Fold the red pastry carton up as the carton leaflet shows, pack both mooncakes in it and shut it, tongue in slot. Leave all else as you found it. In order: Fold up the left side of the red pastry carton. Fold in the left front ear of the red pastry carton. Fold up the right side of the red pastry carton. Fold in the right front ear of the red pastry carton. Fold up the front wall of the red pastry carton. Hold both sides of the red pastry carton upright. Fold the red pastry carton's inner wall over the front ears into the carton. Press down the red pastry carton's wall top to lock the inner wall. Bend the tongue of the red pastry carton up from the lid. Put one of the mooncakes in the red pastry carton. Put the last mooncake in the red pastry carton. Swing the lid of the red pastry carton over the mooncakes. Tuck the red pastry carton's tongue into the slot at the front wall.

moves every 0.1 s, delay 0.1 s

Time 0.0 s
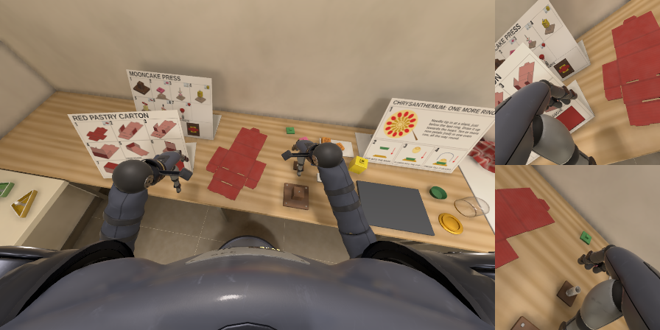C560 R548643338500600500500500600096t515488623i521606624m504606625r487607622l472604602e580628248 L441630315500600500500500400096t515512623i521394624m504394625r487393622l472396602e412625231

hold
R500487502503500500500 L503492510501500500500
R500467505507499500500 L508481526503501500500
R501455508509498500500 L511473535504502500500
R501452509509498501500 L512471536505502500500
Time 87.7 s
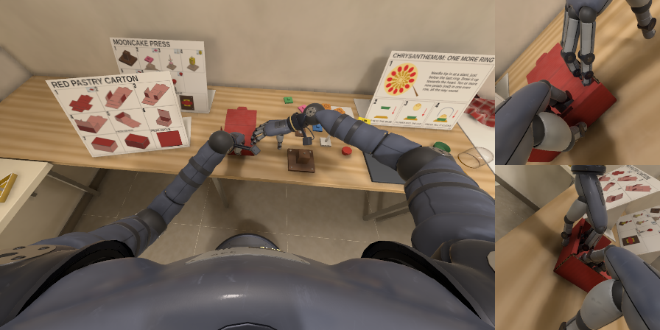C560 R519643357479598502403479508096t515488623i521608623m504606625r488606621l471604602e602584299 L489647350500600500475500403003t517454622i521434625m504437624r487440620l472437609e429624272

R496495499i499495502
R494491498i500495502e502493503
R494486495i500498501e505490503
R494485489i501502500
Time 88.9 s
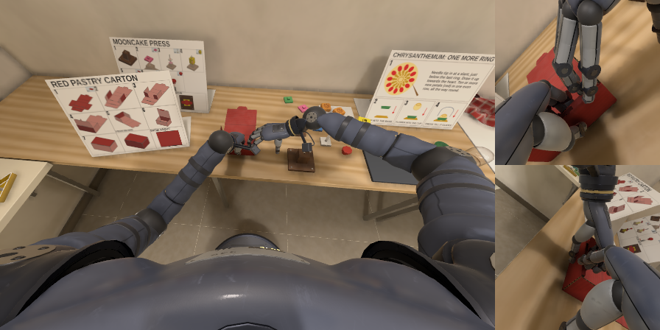C560 R515638348477597503403477508096t515488623i521606624m504607624r488606621l471604602e606582296 L489647350500600500475500403003t517453622i521434625m504437625r488439621l472437609e429624272

R499515500 Lt501475487i499520493r500503499
R499516499
R499517499m499497503 Li499520492
R498517499
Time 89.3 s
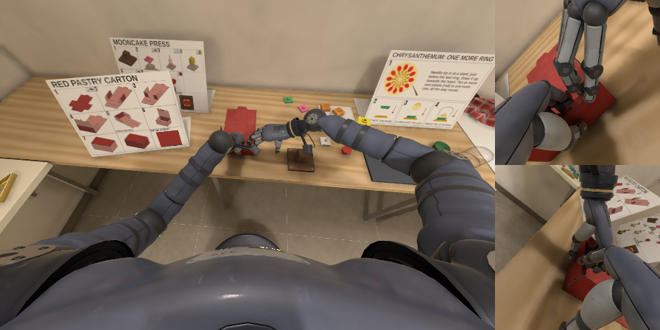C560 R515639349475597504404474508096t515488623i521606624m505608623r488606621l471604602e606583296 L489647350500600501475501403003t517453622i521434625m504437625r487439621l472437609e429624273

R498517499m499496504
Rm498495505
Rm498494505
Rm498493505
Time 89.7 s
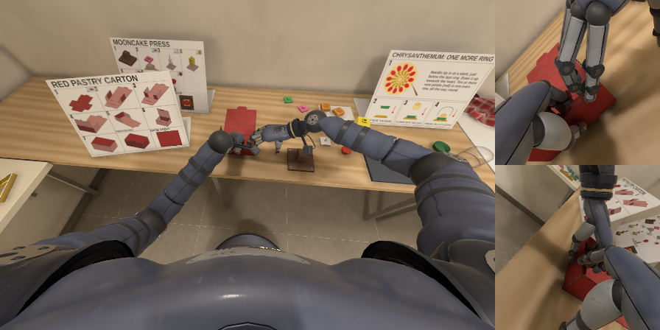C560 R515639349473596504404473508096t515488623i521606624m505611624r488606621l471604602e606584295 L489647351500600501475501403003t516453622i521434625m504437625r487439621l472437609e428624273

R498517499m498491504
R498519499m498490504
R497520499m498489504
Rm498488504
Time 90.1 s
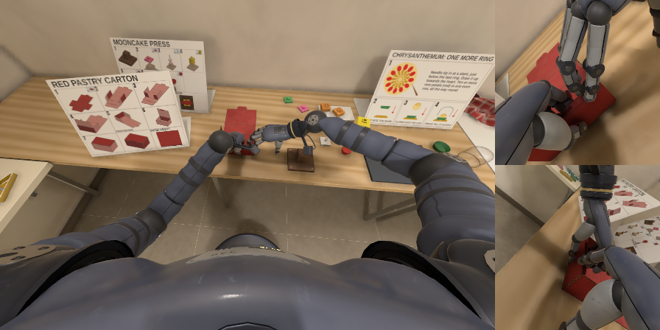C560 R515639349472596505404472508096t515488623i521606624m505611624r488606621l471604602e606584295 L489647351500600501475501403003t516453622i521434625m504436625r487439621l472437609e428624273

Rm498487504
Rm498487504 L500500501500500500500
Rm498486504
hold
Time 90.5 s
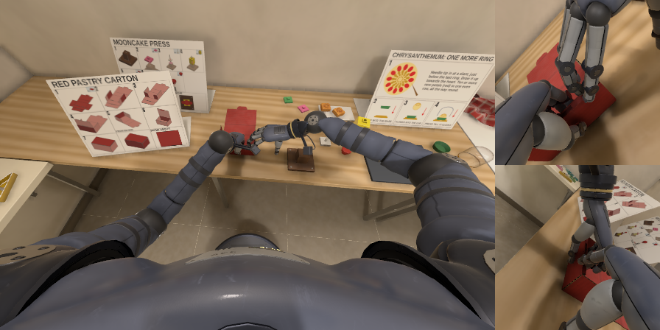C560 R515639349471596505405471508096t515488623i521606624m504610624r488606621l471604602e606585295 L489647351500600501475501403003t516453622i521433625m504436625r487439621l472437609e429624273

Rm498485505 Lt499483492i499518494m501510496r500502499
Rm498485505 Lt498490495i500514495m501508496
Rm498484505 Lt498493497i500512497m501507497r500501500
Rm498484504 Lt498495498i500510497
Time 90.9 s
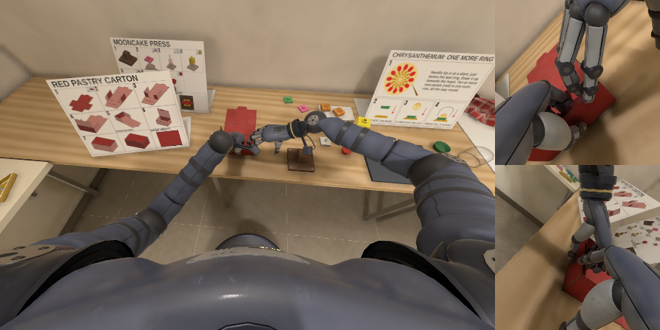C560 R515639349471596505405471508096t515488623i521606624m504609625r488606621l471604602e606585295 L489647351500600501475501403004t516453622i521433625m504436625r487438621l472437609e429624273

Rm498483504 Lt498496498i500509497m500506497r500501500
Lt498497499i500508498
Rm499483504 Lt499498499r500501500
Lm500505498
Rm499482504 Lt499498499i500507498
hold
Lt499498499
R500514499t500507501i500492501m500486501r500491500l501497502 L500500501t500489496i499511497m501507497r501502499
R500504499497498492500t500511501i500488501m500485500r500487500l501494504 Lt502477488i499518494m501511495r501504499
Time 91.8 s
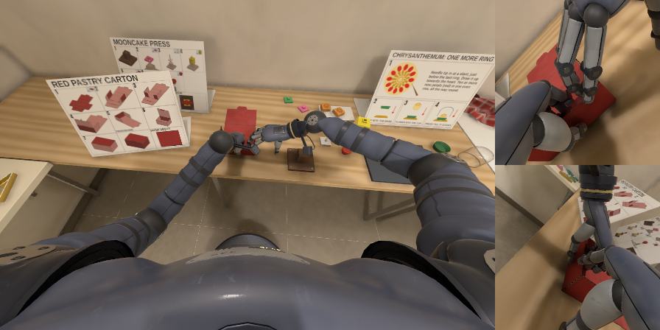C560 R514639349472596505404471507096t515489623i521605624m503608625r488606621l471604602e606584295 L489647351500600501476501403006t516455622i522433625m504436625r487438621l472437609e429624273

R500492499497498492500t500510501i500489501m501486501r500488500e498484511 L500499501t503471483i499521492m501512494r501504498
R501479500t500512500i500489500m501489501r500488500l500496502e501479510 L500497501i499521492m500512495
R504473505498505496500t500512500i500489500m501489500r500487500l500493503 L504497497t502474486i499519494m500510496r500503499e498498502
R508476511498513496500t500511500i500490500m500488500r500488500l500492503 L510498489t501482491i499514496m500508497r500501500e496497504
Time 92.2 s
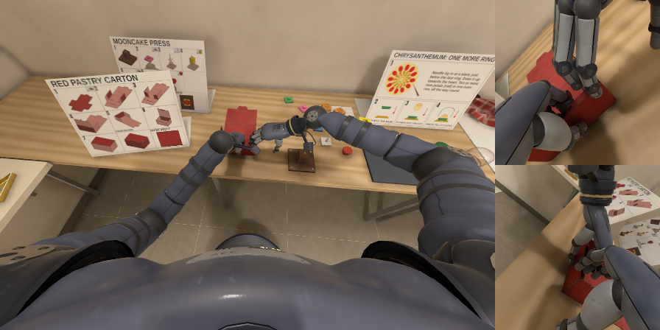C560 R515635348477597502403477506078t515501625i521591626m504596626r488591621l472598606e607580296 L489647350500600500475500403003t516454622i522434625m505437624r488439621l472437609e429624272

R512481516498520496500t500512500i500489500m500488500r500488500l500493503 L514499485e498499502
R513482518499522497500t500511500i500490500m500488500r500495500l500488501 L516500485t501480490i499515495r500502499e501499501
R513484518499522497500i500495500m500489500r500495500l500486501 L517501484500501500500t501481491e500498503
R512484519499522497500t500502500i500497500m500495500r500498500 L516500484t501480490e500498503
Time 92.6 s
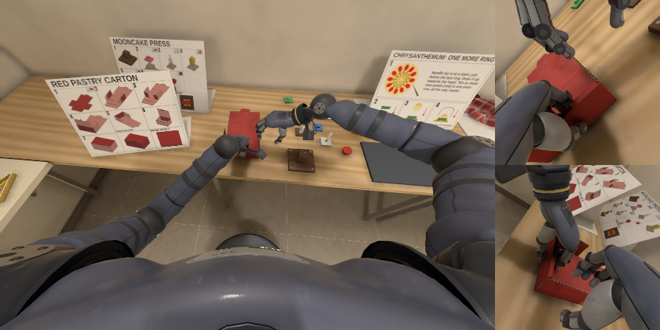C560 R520625355483598505408483535046t515517625i521576626m504580625r488577621l472584610e612570296 L496646344500600501475501403003t517454622i521434625m504437624r488440621l472437609e428623273

R509486520498522497500t500499500i500498500m500500499 L515501484r500501500e505501500
R506489521498522498500t501506499i500494499m500499499 L516500485t501475486i499517494m500509496
R503492523498522498500t500501500i501500500m500498500 L515500485t500477487i499516494m500508496
R500495525498523498500t500507499i500497499 L515500485499501500500t500480490i500514495m500507497
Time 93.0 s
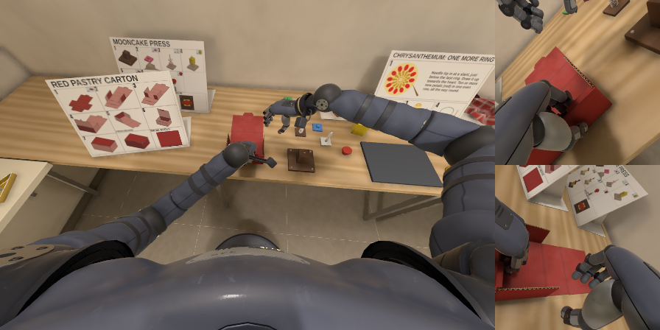C560 R524620364489599507424487564038t515521624i521572625m504576625r488575621l472577610e611566299 L503646337500600501475501403003t517454622i521435625m504438624r487440621l472437609e431624272

R496498527499523498500t500498500i500503500 L514500486t500481490
R492501528499522498500t500498500i500502500 L510501489
R489504529498522499500 L506501494
R487506530498522499500 L503503497i499513496
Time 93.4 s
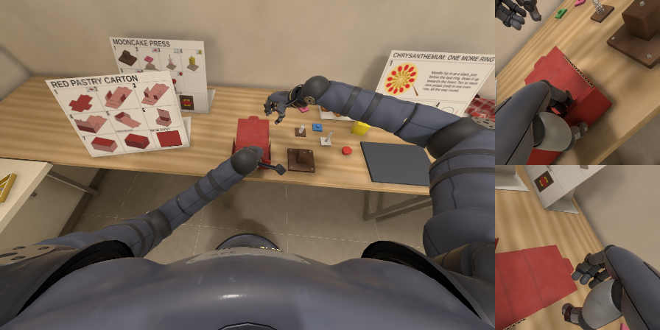C560 R522619376494600507449491585039t515521624i521574625m504575625r488575621l472577610e601568306 L508646332500600500474500403003t517455622i521435625m504438624r487440621l472437609e435625271

R485508531499523499500 L500504498504500500500t499480490
R484509531499523499500 L499503496510500499500
R484509531498522499500e456503519 L499502494514500498500
R483509532498522499500e451500518 L499502494516500498500t500477488i500516495m501508497
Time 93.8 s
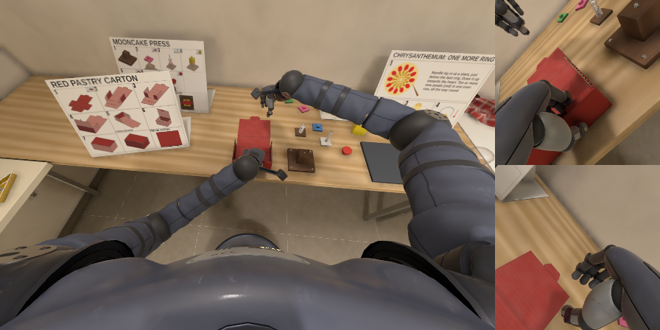C560 R516622390498600506480494598040t515520624i521574625m504575625r488575621l472577610e584570314 L508647331501600510474510404003t517454622i521435625m504437624r487440621l472437609e432626266

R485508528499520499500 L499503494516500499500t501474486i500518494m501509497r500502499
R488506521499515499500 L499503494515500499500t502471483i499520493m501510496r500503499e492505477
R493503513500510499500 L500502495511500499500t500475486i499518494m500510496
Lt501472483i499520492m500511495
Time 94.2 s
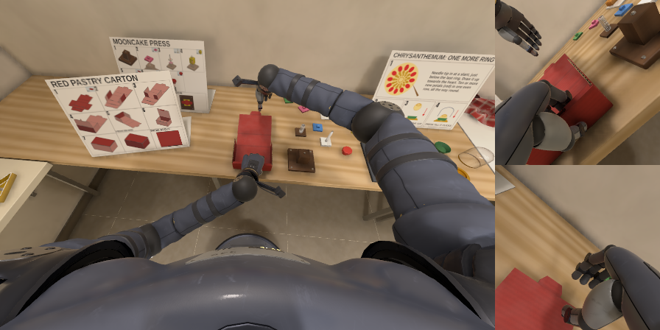C560 R511625400500600504504496600040t515520624i521574625m504575625r488575621l472577610e570570318 L508648330502595530474529408003t517453622i521434625m505437625r487439621l472437609e429628260

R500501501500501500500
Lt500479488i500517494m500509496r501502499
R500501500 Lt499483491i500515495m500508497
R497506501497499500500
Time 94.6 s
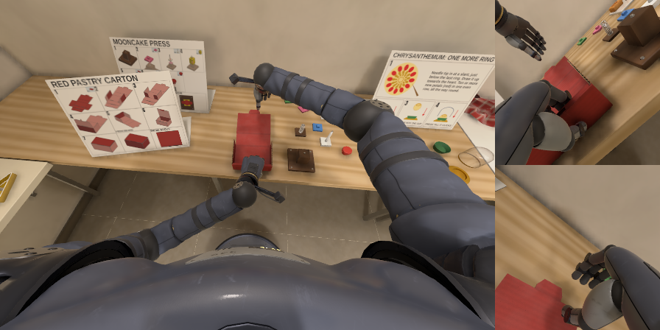C560 R510625402500600504508496600040t515520624i521574625m504575625r488575621l472577610e566570319 L508648329503594534474533409003t517453622i521434625m504437624r487439621l472437609e428628258

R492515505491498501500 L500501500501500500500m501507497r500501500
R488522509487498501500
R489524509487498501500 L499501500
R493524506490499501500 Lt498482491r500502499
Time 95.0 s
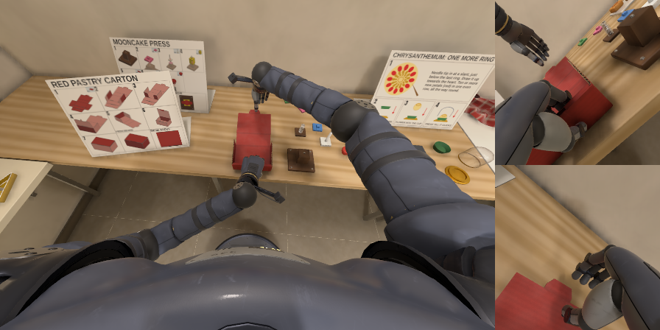C560 R507631403500600492506508600040t515520624i521574625m504575625r488575621l472577610e556571320 L508648329503594535474534410003t517454622i521434625m504437624r488439621l472437609e428628258

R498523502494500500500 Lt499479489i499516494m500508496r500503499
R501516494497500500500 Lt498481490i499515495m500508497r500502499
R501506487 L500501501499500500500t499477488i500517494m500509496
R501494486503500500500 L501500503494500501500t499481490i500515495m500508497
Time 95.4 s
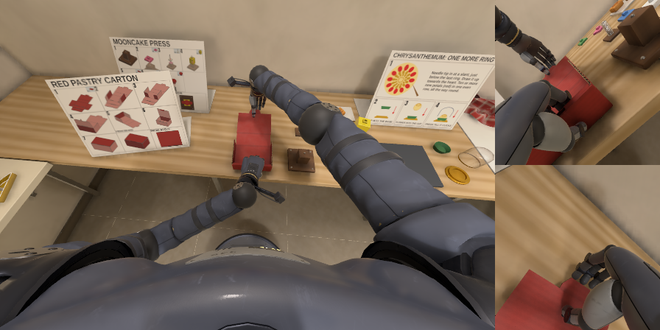C560 R506640402499598481505519598040t515520624i521574625m504575625r488575621l472577610e546573318 L508648329503594535474534410003t516454622i520434625m504437624r487439621l472437609e428628258

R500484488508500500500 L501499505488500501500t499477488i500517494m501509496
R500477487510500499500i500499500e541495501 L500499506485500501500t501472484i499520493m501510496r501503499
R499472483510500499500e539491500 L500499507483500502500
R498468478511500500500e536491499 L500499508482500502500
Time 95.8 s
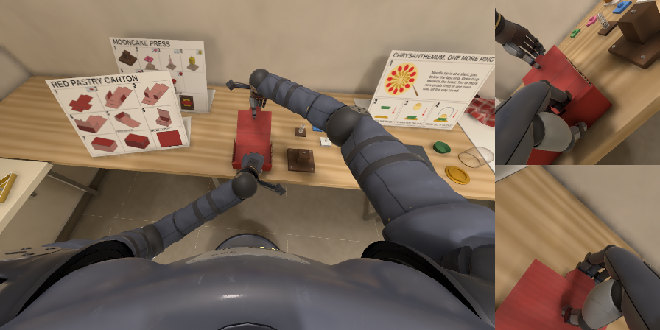C560 R506634398500600491505509599041t515520624i521576625m504575625r488575621l472577610e560573319 L508648330502598521474520406003t517454622i521435625m504437624r487440620l472437609e431628262

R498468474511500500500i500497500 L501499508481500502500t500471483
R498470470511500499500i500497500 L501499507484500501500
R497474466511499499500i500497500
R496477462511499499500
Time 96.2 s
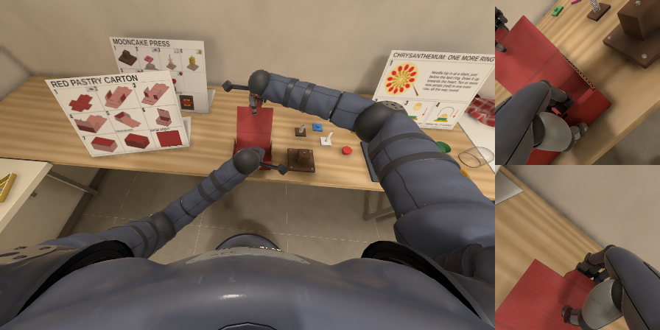C560 R505619386501599511505489599040t515520624i521574625m504575625r488575622l472577610e577569317 L508647332500600494474494404003t517455622i521435625m504438624r488441620l472437609e438625271

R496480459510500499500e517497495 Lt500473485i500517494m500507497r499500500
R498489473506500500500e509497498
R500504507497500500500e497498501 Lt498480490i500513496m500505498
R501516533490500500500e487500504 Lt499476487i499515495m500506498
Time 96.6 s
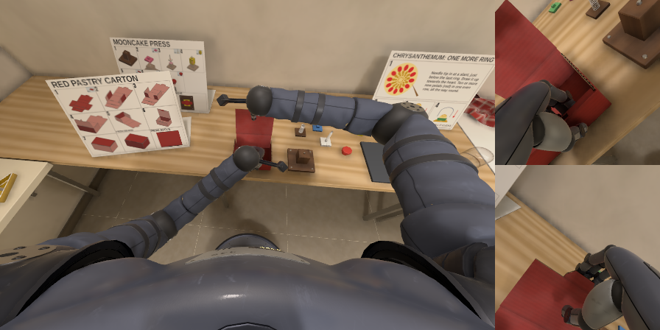C560 R505612374501597523505477597039t515520624i521573625m504575625r488575622l472577610e581568316 L508647332500600494474494404003t517455622i521435625m504438624r487440620l472437609e438625271

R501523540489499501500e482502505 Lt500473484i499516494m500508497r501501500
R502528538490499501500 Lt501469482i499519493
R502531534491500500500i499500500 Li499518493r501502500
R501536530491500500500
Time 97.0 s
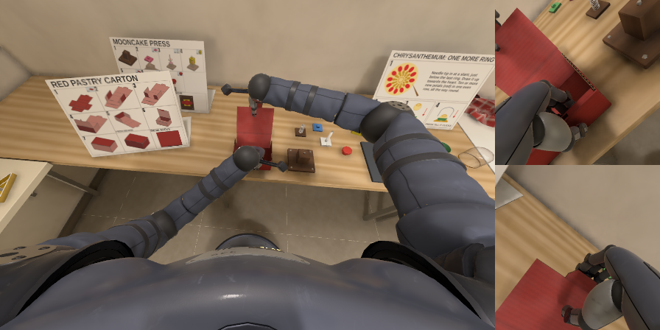C560 R506623389500600507505493600039t515520624i521573625m504575625r488575621l472577610e571571318 L508647332500600494474494404003t516455623i521435625m504438624r488440621l472437609e438625271

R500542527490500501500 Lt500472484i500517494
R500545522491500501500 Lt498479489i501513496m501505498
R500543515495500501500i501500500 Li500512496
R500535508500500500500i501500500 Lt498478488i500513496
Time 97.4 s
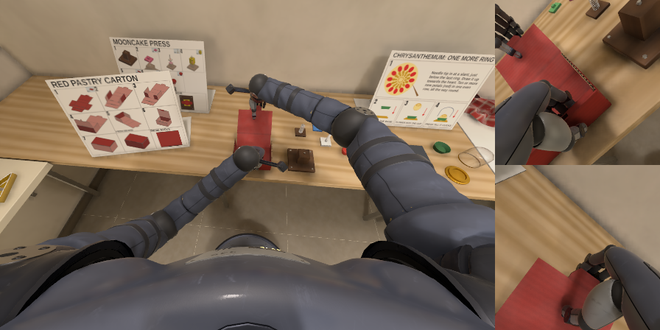C560 R506640399500600493505507600040t515520624i520574626m504575625r488575621l472577610e555576318 L508647332500600494474494404004t516455623i521435625m504438624r488441621l472437609e438625271

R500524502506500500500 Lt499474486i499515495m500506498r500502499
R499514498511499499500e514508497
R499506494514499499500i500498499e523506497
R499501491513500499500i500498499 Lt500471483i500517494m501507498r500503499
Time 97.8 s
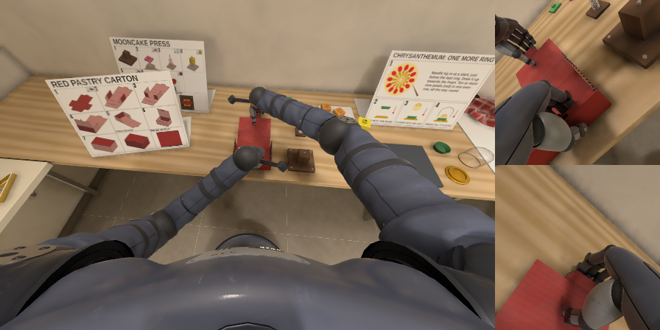C560 R506648401500600500505500600040t515520624i521575626m504575625r488576622l472577610e556579317 L508647332500600494474494404004t516455623i521435625m504438624r488441621l472437609e438625271

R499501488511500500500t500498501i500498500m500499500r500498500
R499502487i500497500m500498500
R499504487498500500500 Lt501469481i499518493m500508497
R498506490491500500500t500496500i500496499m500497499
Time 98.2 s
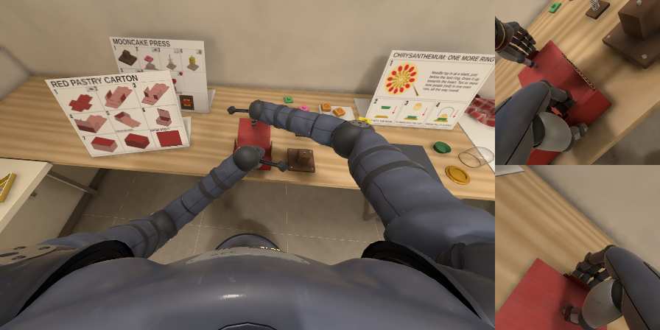C560 R506648397500599514505486599040t515521625i521576626m504576626r488575622l472577610e564582315 L508647332500600494474494404003t516455623i522435625m505438624r488441620l472437609e438625271

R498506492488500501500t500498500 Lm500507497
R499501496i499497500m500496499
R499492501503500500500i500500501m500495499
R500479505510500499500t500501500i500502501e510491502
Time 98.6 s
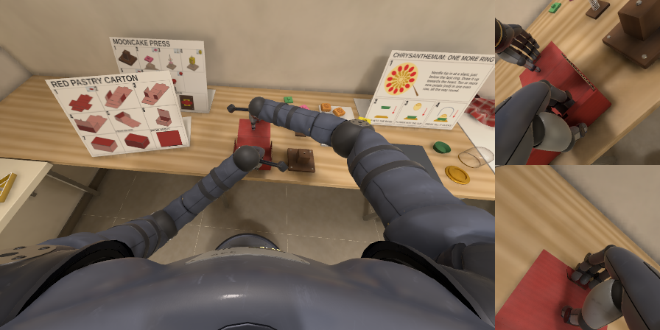C560 R506648394500600504505496600040t515518625i521572625m504574625r488574622l472577610e564581316 L508647332500600494474494404003t516455622i521435624m504438624r488441620l472437609e438625271

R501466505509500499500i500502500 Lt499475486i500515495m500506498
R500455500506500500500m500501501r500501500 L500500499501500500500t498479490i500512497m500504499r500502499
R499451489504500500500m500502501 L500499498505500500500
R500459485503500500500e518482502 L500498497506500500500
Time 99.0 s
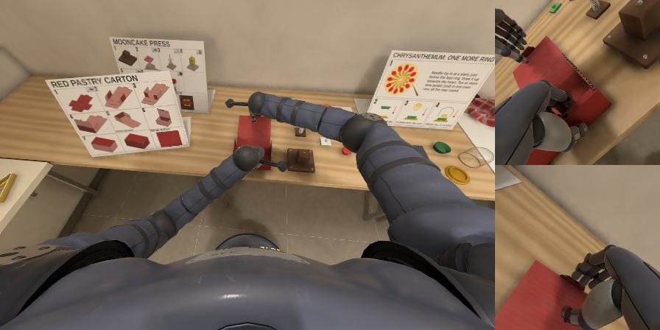C560 R505633395500599516505484599039t515519625i521574625m504572625r488575622l472577610e571574317 L508647332500600496474496403004t516455623i522435625m504438624r487441621l472437609e437625270

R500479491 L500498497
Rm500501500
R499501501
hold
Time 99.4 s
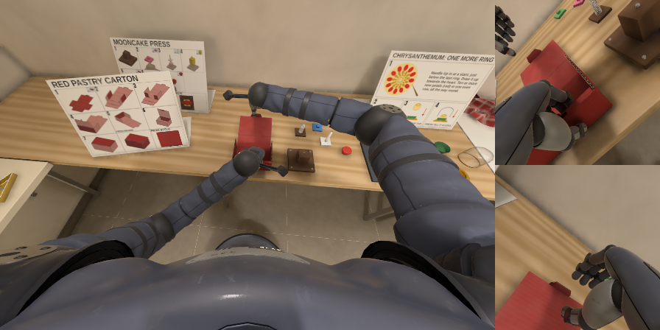C560 R505625392500598518505482598040t515519625i521574625m504574626r488575622l472577610e573571317 L508646332500600500474500403004t516455623i522435625m504437625r487440621l472437609e436626269

hold
R511481488503498500500 L500501500t499483492i500510497r500503499
R523464478505496500500 L500501500t499493497i500504499m500502499r500501500
R530456474506496500500 L501492501t500501500i500499500m500499500r500499500l500499500
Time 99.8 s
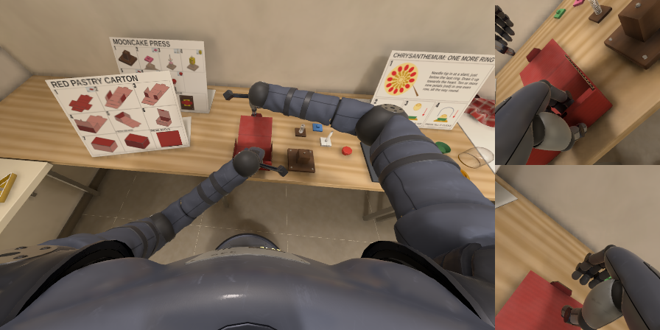C560 R509620389500598521503479598040t515520625i521574625m504574626r488575622l472577610e582569315 L508647332500600500474500403004t516455623i522435625m504437625r487440621l472437609e437626269

R529457473506496500500e543480486 L501480503501500500500t500502500i500498500m500498500r500498500l500498500
R528457474506496500500e541478484 L499466506504495499500t500503500i500497500m500497500r500497500l500496500
R528458475505495499500 L495457507508490498500t500504500i500496500m500496500r500496500l500495500
R529459474505496499500 L488451510511491498500t499520500i500489500m500489500r501493500l500490500
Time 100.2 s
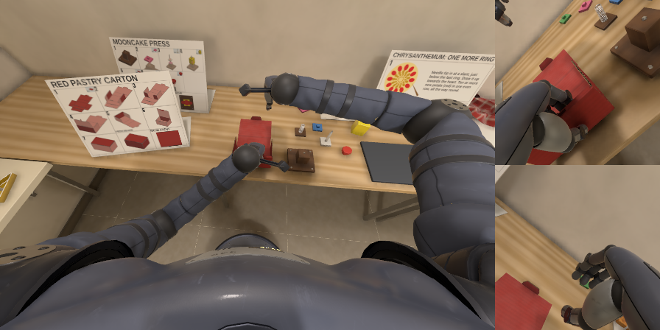C560 R520601378498595530497470595040t515520625i521574625m504574626r488575622l472577610e600560308 L508636334501600504479504402010t516458623i522432625m504434625r487436621l472434609e440624273

R531461471506497500500 L481450513512496498500t499520501i500492500m500492500r501488500e492490515
R533465469506497501500 L468455514510498499500i499497500m500497500r500492500e479490514
R534469467506497500500 L457461514508498499500i499503500r500497500e468488514
R534472465506498500500 L452465514508497499500i500504500e464488511
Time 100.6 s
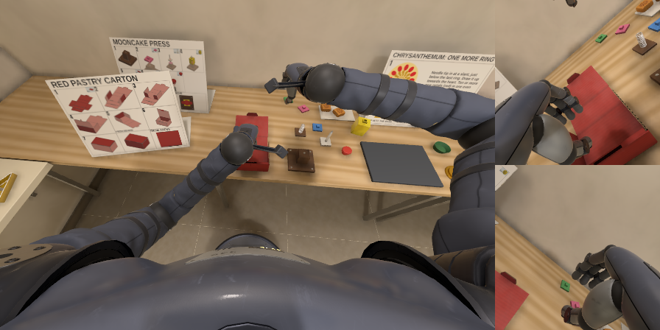C560 R532587368497593537493462592040t515520625i521574625m504574626r488575622l472577610e612556299 L499618339502598519486519403037t515477624i521423625m504426625r488426621l472426609e435622277

R534474465506498500500 L452466514507497499500i500503500e465488507
R529479471505498500500 L453467513507497499500e464486506
R521485479504499501500 L453465513507497499500e462483506
R510492489 L453463511507498500500
